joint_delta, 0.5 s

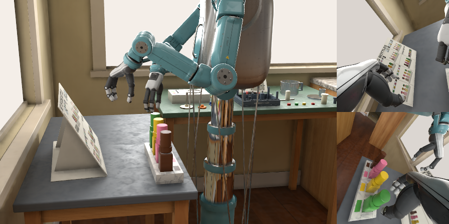R joints 43 0 -85 90 29 -59 23, 293 170 197, 1 1 -100, 39 92 1, 49, tips 15 15 124, 21 78 126, 4 78 125. L joints 4 26 14 114 -133 88 153, 401 337 274, 0 0 -100, -87 50 0, 49, tips 15 -15 124, 21 -79 126, 4 -79 125. Torso joints 573. Base. Camera 233 1664 588, 0 -96 -26, -100 -1 1

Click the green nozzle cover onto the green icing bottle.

R496674559670500451547501t500499500i500500500m500500500 L500500500500500501500501t500501500i500500500m500499500
